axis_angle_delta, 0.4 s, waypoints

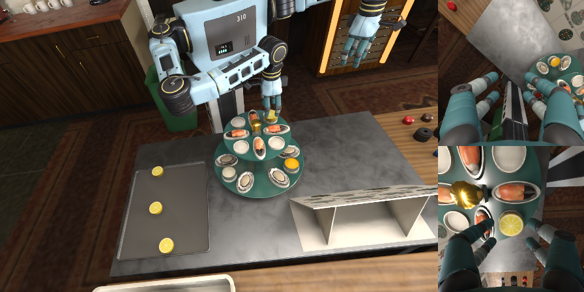R 339 30 272, 0 0 -100, -93 37 0, 52, tips 19 -34 131, 19 34 131, -19 34 131, -19 -34 131. L 402 295 402, 0 0 -100, 44 -90 0, 41, tips 18 29 131, 19 -28 132, -19 -28 131, -19 29 131. Base. Camera 864 -310 824, -63 14 -77, 39 91 -15

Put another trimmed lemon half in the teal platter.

right position: 0.5 -6.9 3.6; rotation: -0.62 0.76 -0.18 0.2; gripper: 5.3; thumb: 0.0 0.0 0.0; index: 0.0 0.1 0.0; middle: 0.0 0.0 0.0; ring: 0.0 0.0 0.0
left position: 0.0 0.0 0.0; rotation: 0.99 -0.11 0.04 0.1; gripper: 4.1; index: 0.0 0.0 0.0; middle: 0.0 0.0 0.0; ring: 0.0 -0.1 0.0
base: 0.0 0.0 0.0
